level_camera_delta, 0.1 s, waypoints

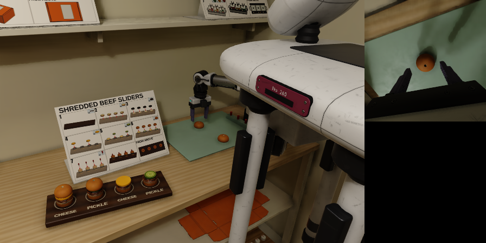R 103 612 1320, 0 100 0, 88 0 47, 73. Base. Camera 673, 1 43 90, 100 -2 0

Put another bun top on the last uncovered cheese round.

R502527498500499500501 B501500500
